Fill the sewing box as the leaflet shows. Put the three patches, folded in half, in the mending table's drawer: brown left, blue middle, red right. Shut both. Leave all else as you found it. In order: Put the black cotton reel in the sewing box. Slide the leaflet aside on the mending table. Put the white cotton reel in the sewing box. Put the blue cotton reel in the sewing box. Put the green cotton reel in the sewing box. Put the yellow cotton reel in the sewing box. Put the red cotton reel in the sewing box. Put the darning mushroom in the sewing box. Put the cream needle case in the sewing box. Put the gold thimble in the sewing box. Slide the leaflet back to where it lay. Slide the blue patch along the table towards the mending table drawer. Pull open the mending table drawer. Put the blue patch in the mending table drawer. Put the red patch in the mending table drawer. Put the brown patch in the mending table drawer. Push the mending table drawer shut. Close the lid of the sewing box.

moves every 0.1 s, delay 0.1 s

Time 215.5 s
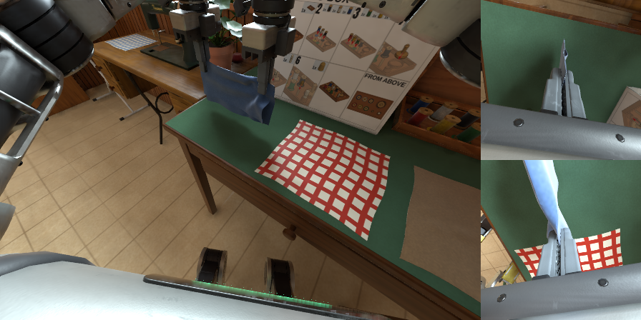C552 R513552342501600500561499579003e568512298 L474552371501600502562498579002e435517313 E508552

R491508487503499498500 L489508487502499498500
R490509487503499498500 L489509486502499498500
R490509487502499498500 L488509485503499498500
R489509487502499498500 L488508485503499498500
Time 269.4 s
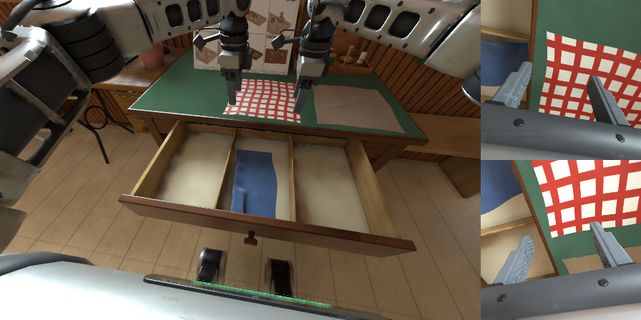C552 R541569356500600500519500598070e581519296 L496569365500600500519500598070e444519315 E508552

hold
R500502502500501500500 L500501502
R499504504 L500503504499501500500
R498506508 L500506507
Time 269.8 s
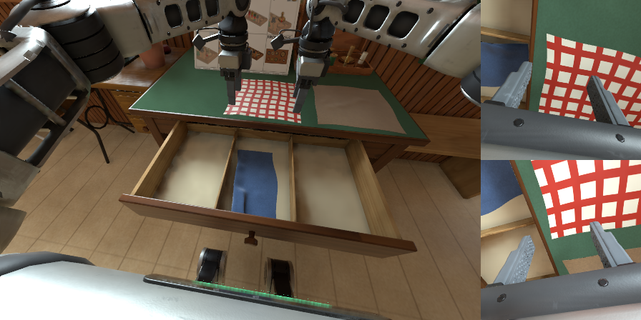C552 R541570357500600500520500598070e580520296 L496569366500600500520500598070e446520315 E508552

R498508512 L500509509
R498511515 L500511512
R498513517 L500512515501499500500
R499514515500499500500 L500513514
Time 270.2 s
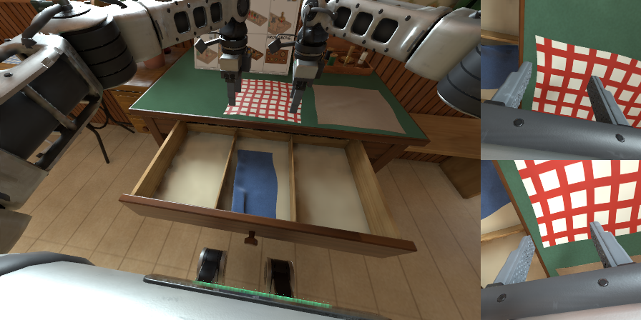C552 R540574362500600500520500598070e572522299 L496573371500600499520501598070e451523315 E508552

R499515512 L500514511500499500500
R500515507 L500514507
R500513504 L500513503
R500509502 L500509501
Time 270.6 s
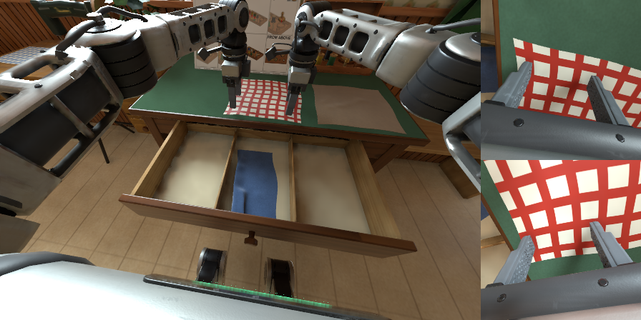C552 R540580367500600500519500598070e567526300 L495579375500600499519501598070e456526315 E508552

R500505500 L501506500
hold
hold
R500504498 L500502498
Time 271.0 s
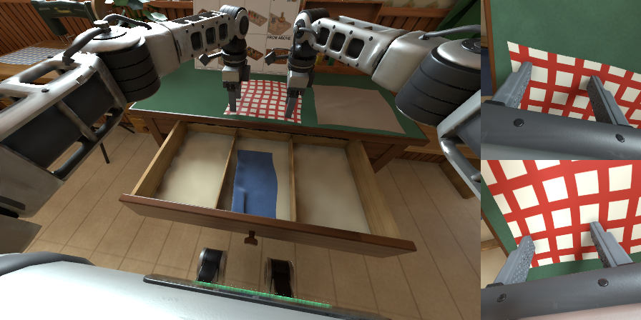C552 R540581367500600500519500598070e567526300 L496581375500600500519500598070e456527315 E508552

R499504495 L500502495
R498504489 L499502490
R497504484 L498502485
R497504482 L498502483
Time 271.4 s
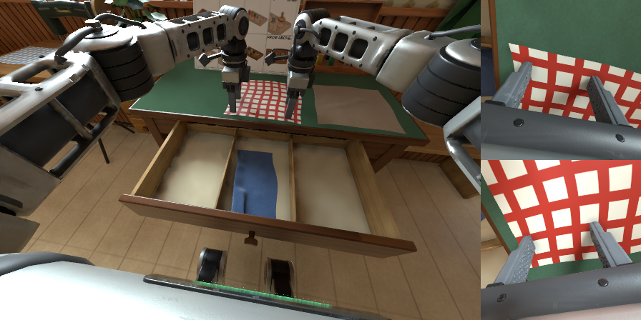C552 R539581365500600500519500598070e570526299 L495581373500600500519500598070e452527315 E508552

R497504481 L497502482
R498504481 L497502482e481495500
R498504482 L496503483e482495499
R498504482 L496503483e483499499
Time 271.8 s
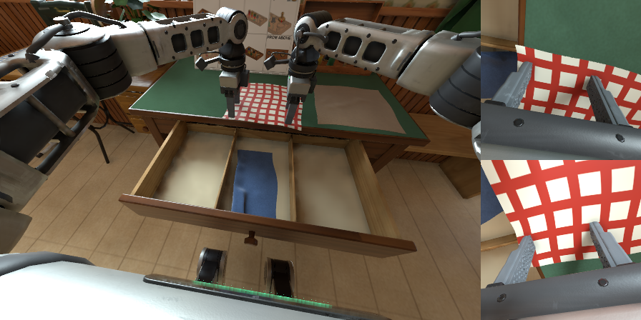C552 R538581358500600501519500598070e578525297 L495581366500600500519500598069e443525315 E508552

R497504482 L497503484
R498503486499500500497 L498502487
R499503491 L499502491
L499502495
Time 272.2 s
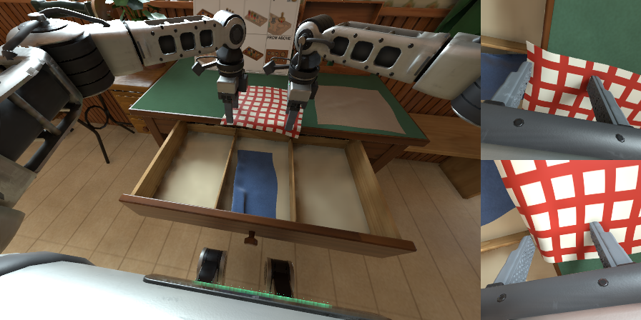C552 R537582352500600502519498598068e584525296 L493581360500600501519499598070e437525315 E508552

R500503496498500500500
hold
hold
R500503497498500500504
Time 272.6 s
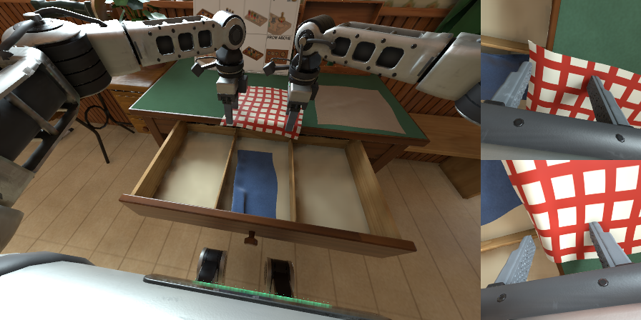C552 R537582351500600502519498598068e584525295 L493581359501600501519499598070e436525314 E508552

hold
R500503498
R500503499499500500497
hold
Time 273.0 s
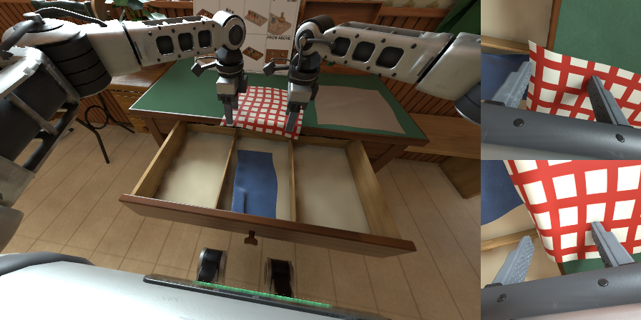C552 R537582351500600501519499598072e584525295 L493581359500600500519499598070e436525315 E508552

hold
hold
R499503496 L499502496
R499503494 L499502494
R499503491 L498502491
